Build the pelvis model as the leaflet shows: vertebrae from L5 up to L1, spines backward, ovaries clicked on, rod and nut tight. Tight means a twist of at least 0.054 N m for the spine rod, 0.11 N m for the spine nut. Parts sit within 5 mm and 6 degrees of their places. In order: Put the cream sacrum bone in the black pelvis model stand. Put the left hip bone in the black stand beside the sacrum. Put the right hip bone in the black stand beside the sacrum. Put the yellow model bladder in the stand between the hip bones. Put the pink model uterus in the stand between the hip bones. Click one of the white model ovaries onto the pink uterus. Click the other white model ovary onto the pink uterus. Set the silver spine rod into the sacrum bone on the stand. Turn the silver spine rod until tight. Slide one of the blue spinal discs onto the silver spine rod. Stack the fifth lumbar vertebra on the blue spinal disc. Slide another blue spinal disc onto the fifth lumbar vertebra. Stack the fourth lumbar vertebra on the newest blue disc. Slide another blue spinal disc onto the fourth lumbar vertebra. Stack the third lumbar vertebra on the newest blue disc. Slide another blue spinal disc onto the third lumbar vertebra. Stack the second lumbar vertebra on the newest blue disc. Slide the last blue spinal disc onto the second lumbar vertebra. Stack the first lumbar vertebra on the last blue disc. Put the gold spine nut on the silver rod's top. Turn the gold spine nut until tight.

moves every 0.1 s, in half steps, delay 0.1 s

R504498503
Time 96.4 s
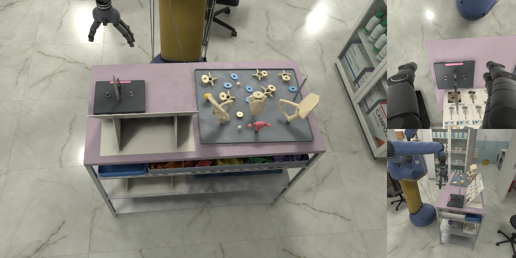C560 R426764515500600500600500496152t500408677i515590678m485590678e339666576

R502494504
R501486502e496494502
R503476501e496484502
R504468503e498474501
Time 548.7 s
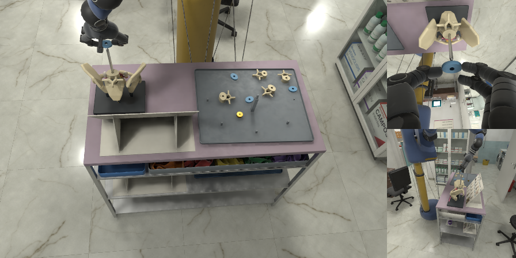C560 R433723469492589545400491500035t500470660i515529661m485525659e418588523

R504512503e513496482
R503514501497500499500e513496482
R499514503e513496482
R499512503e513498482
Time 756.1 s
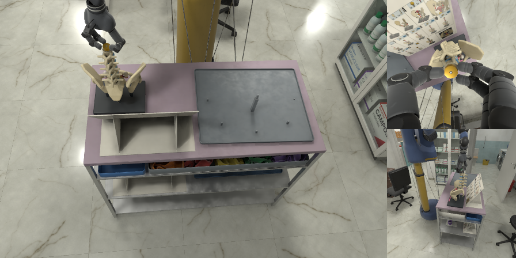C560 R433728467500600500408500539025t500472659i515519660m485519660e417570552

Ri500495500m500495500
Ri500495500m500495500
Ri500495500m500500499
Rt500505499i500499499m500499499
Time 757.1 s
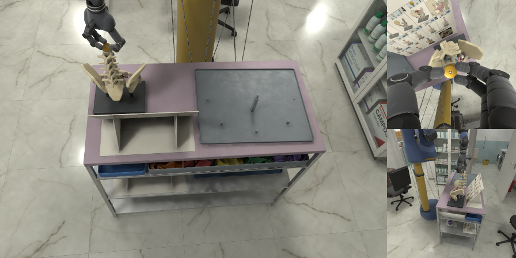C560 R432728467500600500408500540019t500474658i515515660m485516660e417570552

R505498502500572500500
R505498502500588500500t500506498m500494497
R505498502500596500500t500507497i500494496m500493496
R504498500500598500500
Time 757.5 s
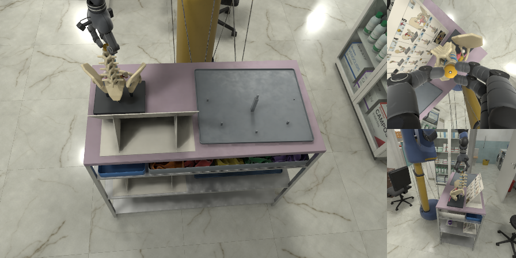C560 R433728468500600500451500587019t500475658i515516660m485516660e413574555

R504498500500598500500e472538503
R504498500500600500500i500494497
R503498501500598500500
R504498500500598500500
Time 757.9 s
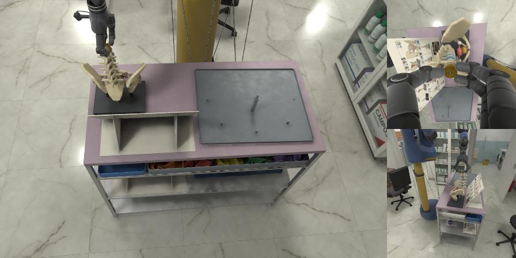C560 R433728468500600500522500598019t500475658i515516660m485516660e408580557

R504498500500600500500
R504498500500598500500e479536502
R503498501501598502500
R502500499501598502500
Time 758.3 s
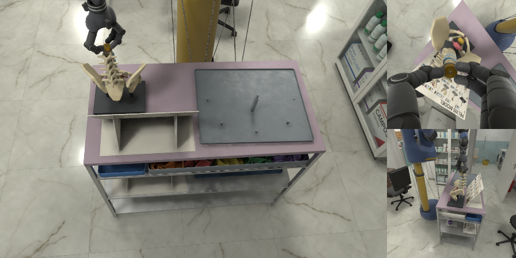C560 R433728468500600500582500557019t500475658i515516660m485516660e404586559

R504500498500596500500
R504500498500598500500e481538499
R502500499500598500500
R502500499500598500500
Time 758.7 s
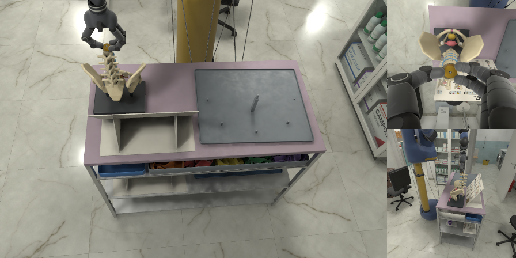C560 R433728468501600500600499496019t500475658i515516660m485516660e402591560

R502498499500598500500
R500498500501598502500
R499500498501598502500e486534494
R499500498500598500500
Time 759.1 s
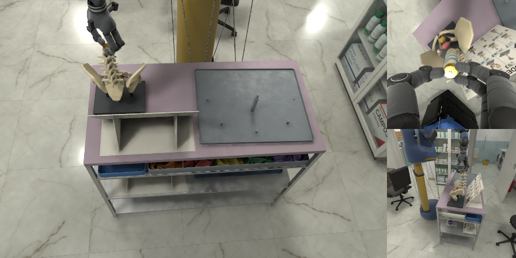C560 R433728468500600500566500425019t500475658i515515660m485518660e398597561

R499502498500588500500
R496502497500570500500i500497498m500490495
R496500497500542500500
R496500497500516500500
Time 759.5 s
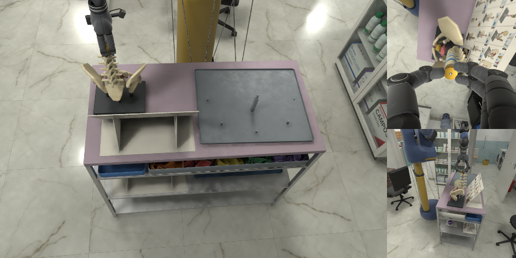C560 R434728467500600500523500403018t500475657i515512659m485519661e397601562

hold
R496500500
Rt500505499i500500499m500490495
Rt500502500i500500499m500496499
Rt500499500i500501500m500501500
Rt500498500i500502500m500502500
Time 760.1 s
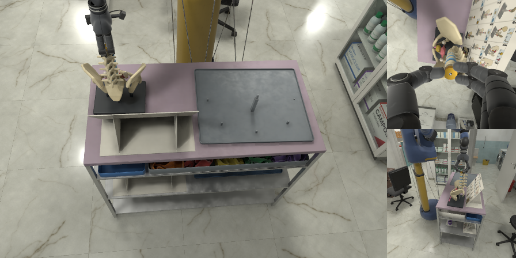C560 R434728467500600500519500402018t500475657i515512659m485519661e397601562

Rt500496500i500504500m500504500
Rt500495501i500506501m500505500
Rt500489502i500521502m500511500
R500498504500500500500t500492502i500521500
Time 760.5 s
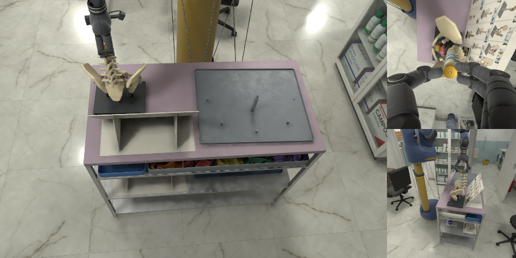C560 R433729467500600500519500402031t500469658i515519660m485525661e397601562

Rt500498501
Rt500502500i500505500
R504494503i500499500m500501499
R503486501i500497500
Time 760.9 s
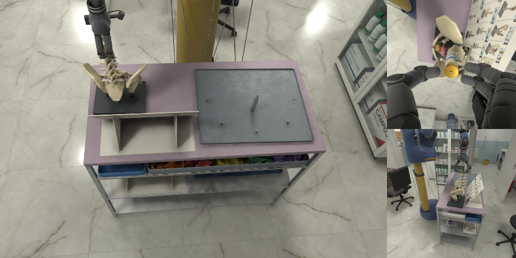C560 R433728467500600500519500402044t500466659i515534660m485531661e397601562

R503472501
R506452506500498500500
R513438516500494500500e504484516
R524448533500486500500
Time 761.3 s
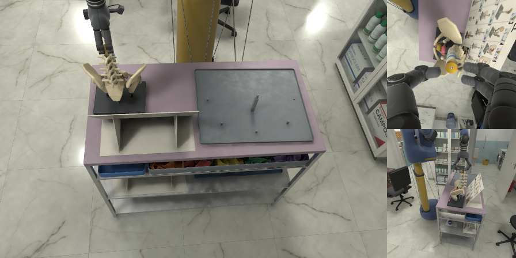C560 R434719468500600500521500402043t500467659i515532660m485532660e397597566

R537466548500476500500
R547476559502468499500
R550478564502466499500
R548480561502468499500
